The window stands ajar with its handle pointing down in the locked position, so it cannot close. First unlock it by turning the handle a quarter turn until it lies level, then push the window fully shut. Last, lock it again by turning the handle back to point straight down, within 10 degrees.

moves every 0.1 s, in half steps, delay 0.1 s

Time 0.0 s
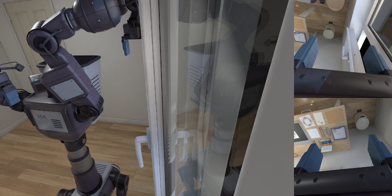C528 R359569389500600500597500475094e276540407 L490540417501600500597499475094e406517410

hold
Le504506481
Le511516451
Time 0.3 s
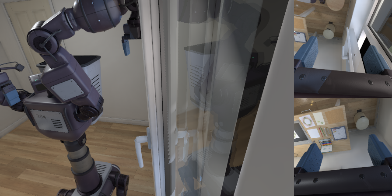C528 R359569389500600500597500475094e276540407 L490540417501600500597499475094e406517410

Le519526430
Le525530424
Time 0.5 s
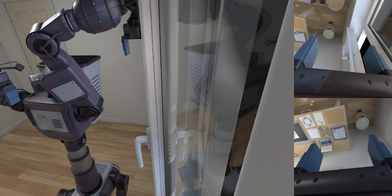C528 R359569389500600500597500475094e276540407 L489540418501600500597499475094e407519405

Le530532425
Le535534429
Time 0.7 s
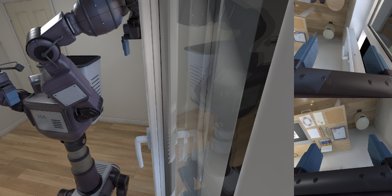C528 R359569389500600500597500475094e276540407 L490540417501600500597499475094e410522398

Le540536432
Le544540436
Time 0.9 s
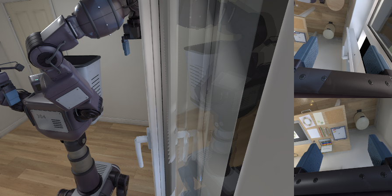C528 R359569389500600500597500475094e276540407 L490540417501600500597499475094e413525390

Le548542441
Le552542446
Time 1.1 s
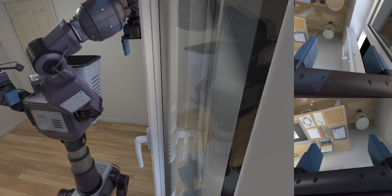C528 R359569389500600500597500475094e276540407 L490540417501600500597499475094e417529384

Le540530462
hold
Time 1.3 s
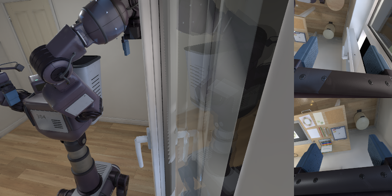C528 R359569389500600500597500475094e276540407 L490540417501600500597499475094e423533378

hold
hold
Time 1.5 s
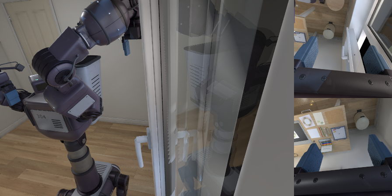C528 R359569389500600500597500475094e276540407 L490540417501600500597499475094e425535376

L493510485497488490500e479510487
L488522466495476479500e464532464
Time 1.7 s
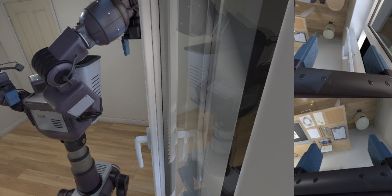C528 R359569389500600500597500475094e276540407 L489540417501600500597499476094e425535376

L477534446492464467500e456562435
L472540433488458459500
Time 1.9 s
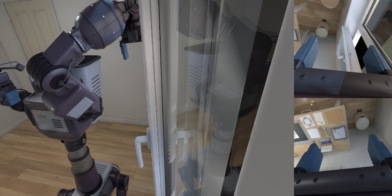C528 R359569389500600500597500475094e276540407 L488543413510599498598490486094e421538373

L469544420487456453500
L469548418485460452500
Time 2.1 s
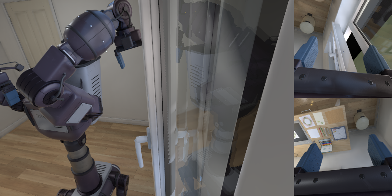C528 R359569389500600500597500475094e276540407 L485547406526597497597474502094e417546365

L465552412485464449500
L463554411485470447500
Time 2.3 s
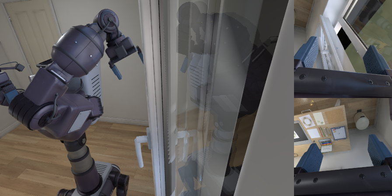C528 R359569389500600500597500475094e276540407 L482553397543590497589458517094e412560355

L461556407484480444500
L461554407487492443500
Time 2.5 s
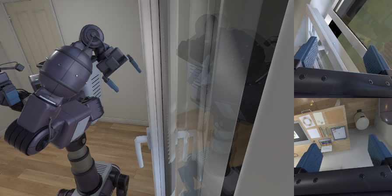C528 R359569389500600500597500475094e276540407 L478558388560580498577443528094e406577348

L463550411494506441500
L468546415501518441500
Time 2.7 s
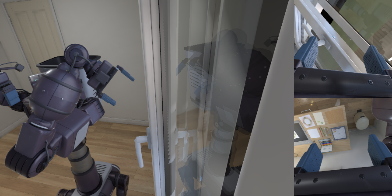C528 R359569389500600500597500475094e276540407 L474564378575566496563429532094e400596344

L472542423510528445500
L475536432519534450500
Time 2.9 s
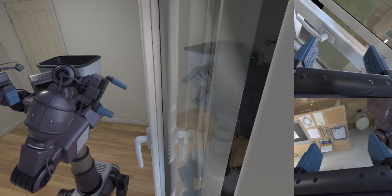C528 R359569389500600500597500475094e276540407 L471568370587549491549417526094e396614344

L481528449528536451500
L484522461536532454500e506604526
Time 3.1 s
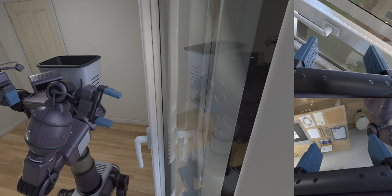C528 R359569389500600500597500475094e276540407 L469571364592537485540410517094e392629347

L488518472544526460500e522588521
L495518476550518465500
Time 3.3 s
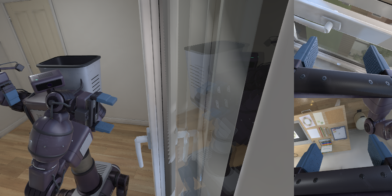C528 R359569389500600500597500475094e276540407 L468573360594524478525403502094e392640350

L499516484555510469500
L500514490560504472500
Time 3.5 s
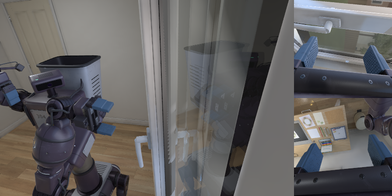C528 R359569389500600500597500475094e276540407 L467575358595516475512402483094e395647352

L500512493562498476500
L502512494563494479500
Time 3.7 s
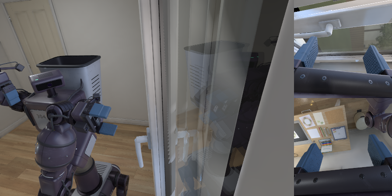C528 R359569389500600500597500475094e276540407 L467577357597511477500409458094e397653354

L502512497563492482500
L503510500562492483500
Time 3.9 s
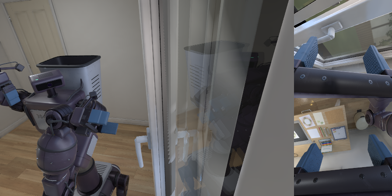C528 R359569389500600500597500475094e276540407 L467578356598509481495421439094e399656355

L501510498559490486500e524524508
L500508497554490490500
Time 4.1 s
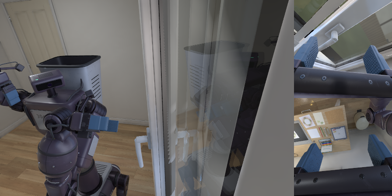C528 R359569389500600500597500475094e276540407 L467579356599507486493437423094e401659356

L500508497545492493500
L501506498531496495500
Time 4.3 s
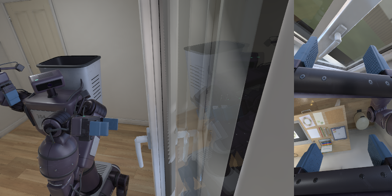C528 R359569389500600500597500475094e276540407 L467580355599506491495453412094e403661357

L500504500517498497500
hold
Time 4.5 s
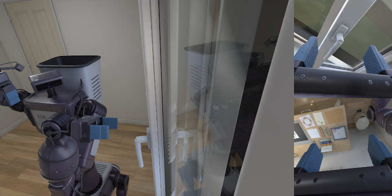C528 R359569389500600500597500475094e276540407 L467580355600505493495462408094e404663357

hold
L506522495508496499484
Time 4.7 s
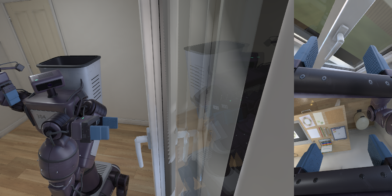C528 R359569389500600500597500475094e276540407 L467581355600505493496463407094e404663357

L513548492518492496468
L524576491528490496500
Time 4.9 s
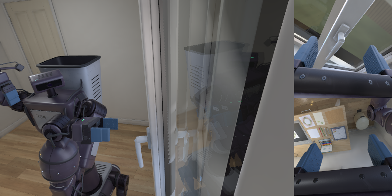C528 R359569389500600500597500475094e276540407 L468583355600505495497467406094e404664358

L533590489534488495460
L541596488536486494460
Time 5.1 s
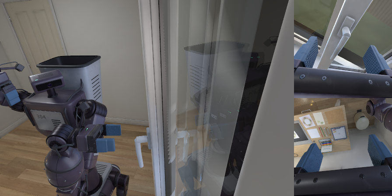C528 R359569389500600500597500475094e276540407 L471591354600504499500476403094e406672363

L547594487535486493460e541576572
L554576490525488496500e545556557
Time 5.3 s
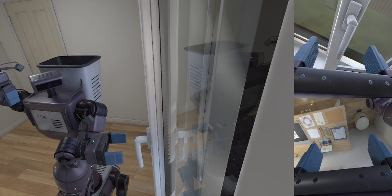C528 R359569389500600500597500475094e276540407 L475601353600501505505489401086e409681371

L558554495517492497460
L554530500508498499470
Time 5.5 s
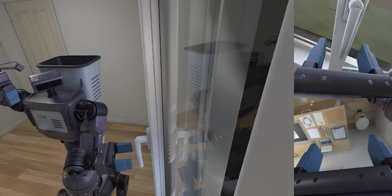C528 R359569389500600500597500475094e276540407 L479607352600499508508496400064e414687377

L546516501503500500476
L534506500
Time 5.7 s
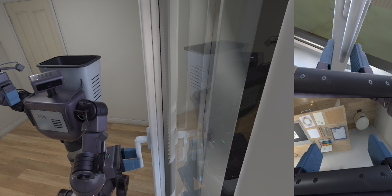C528 R359569389500600500597500475094e276540407 L486611352600498509509500400028e417689380

L523504499
L511502498
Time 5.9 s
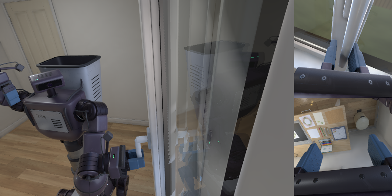C528 R359569389500600500597500475094e276540407 L489612352600498509509500400026e420690380

hold
L500500500
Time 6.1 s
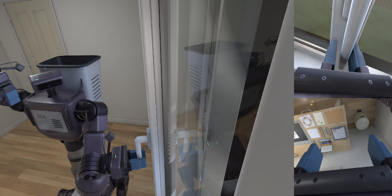C528 R359569389500600500597500475094e276540407 L490612352600498509509500400026e420690380

L500500500500500500474
hold
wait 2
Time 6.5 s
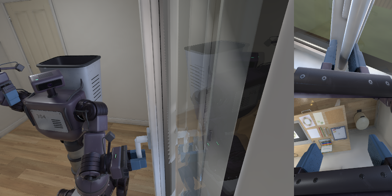C528 R359569389500600500597500475094e276540407 L490612352600498509509500400026e420690380

hold
hold
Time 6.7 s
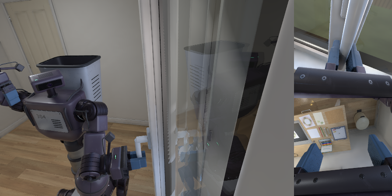C528 R359569389500600500597500475094e276540407 L490612351600498509509500400017e420689380

hold
hold
L499498487486500499500
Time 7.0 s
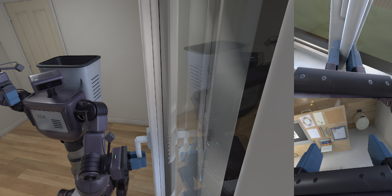C528 R359569389500600500597500475094e276540407 L490612351600498509509500400016e420689380

L498496469467500498500
L499490447444502496500
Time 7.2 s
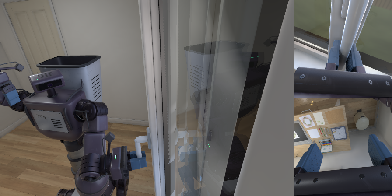C528 R359569389500600500597500475094e276540407 L490612351600498510510499400017e420689380

L501482434430502494500
L502472437428502494500
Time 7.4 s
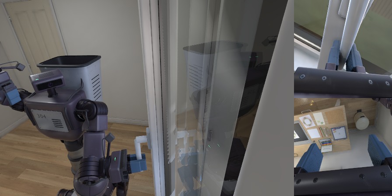C528 R359568390500600500597500475094e276540407 L491611346599499511510477403017e420688378

L501466441430504494500
L499460447430504494500
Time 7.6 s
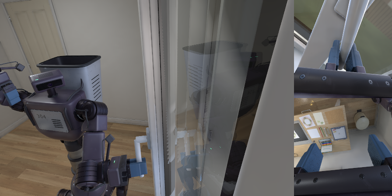C528 R359569389500600500597500475094e276540407 L491610342599499511510455411017e420685375

L498454452430504494500e510458455
L498448459430504494500
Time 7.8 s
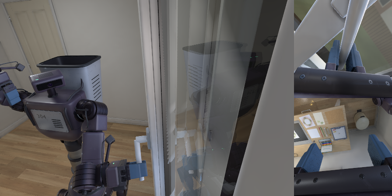C528 R359569389500600500597500475094e276540407 L491607337599499512508435424017e420682371

L499442464430504494500
L500438470430504494500
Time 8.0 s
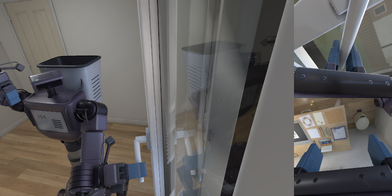C528 R359569389500600500597500475094e276540407 L491603334599499512507420441017e422679367

L501436476431504492500
L500434483434504492500
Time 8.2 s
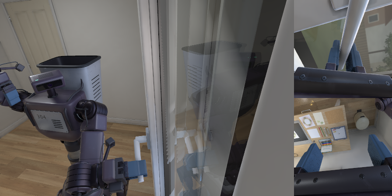C528 R359569389500600500597500475094e276540407 L492599331599500512505408461017e422674364

L498424489441504492500
L496432495453502493500
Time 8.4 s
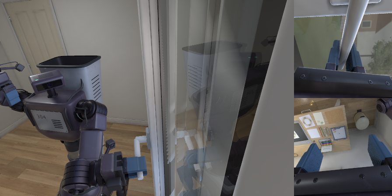C528 R359569389500600500597500475094e276540407 L492595330599501512503403477016e422670361

L497444498468502494500
L496458499488502493500
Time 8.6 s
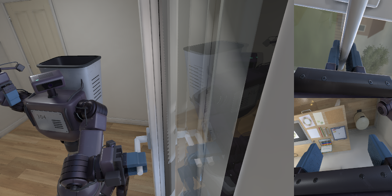C528 R359569389500600500597500475094e276540407 L492590330599502511502400499017e422667358

hold
hold
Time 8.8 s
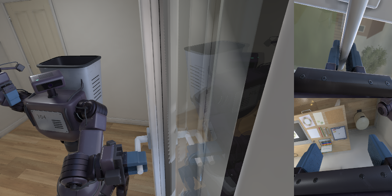C528 R359569389500600500597500475094e276540407 L493590330599502511502400500017e422666357

hold
L507470500498506493500e516500502
L524478501500510493500e525506506
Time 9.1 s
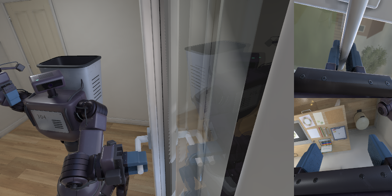C528 R360569389500600500597500475094e276540407 L493590330599502511502400500017e422666357

L545482503499516494500e530508507
L556486501501520496500e531508505
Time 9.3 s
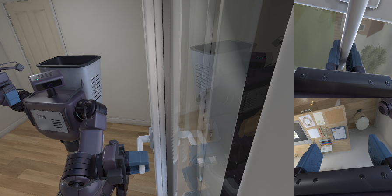C528 R359568389500600500597500475094e276540407 L495590330600501508501400500017e424667358

L562490500500520497500e535506503
L560490499500520497500e536504502
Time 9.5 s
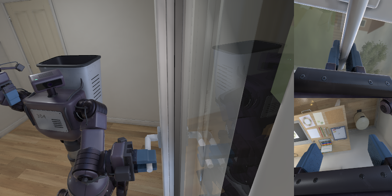C528 R359569389500600500597500475094e276539407 L499590330600501503501400500017e427667359

L558492498500518497500
L557492497500518497500
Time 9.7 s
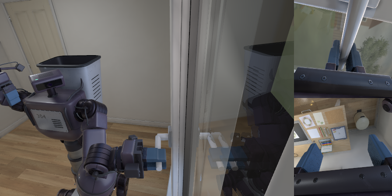C528 R359569389500600500597500475094e276540407 L507590331600501493501400500017e431667359

L551496495498516499500
L541494495498512499500
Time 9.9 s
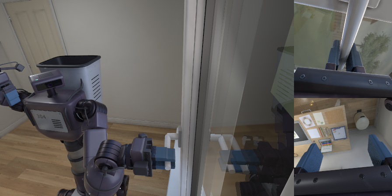C528 R359569389500600500597500475094e276540407 L513590330599500486500400500017e435667360

L528496496498508499500
L521496495498504499500
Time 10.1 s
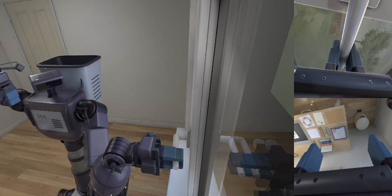C528 R359569389500600500597500475094e276540407 L517590330598500481500400500016e438667360

L515496496498502499500
L512496497500502500500
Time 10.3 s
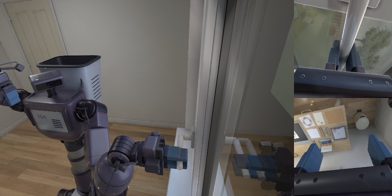C528 R359569389500600500597500475094e276540407 L520590330598500478500400500016e439667360

L511496495
L509496494500500500500
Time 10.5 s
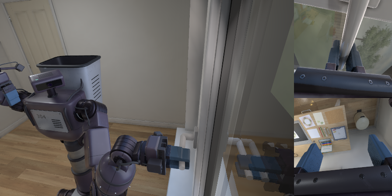C528 R359569389500600500597500475094e276540407 L522590329597500476500400500016e440667360

L508496496
L508496496
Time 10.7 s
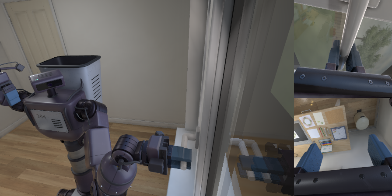C528 R359569389500600500597500475094e276540407 L523590329597500475500400500016e441666360

L506496495
hold
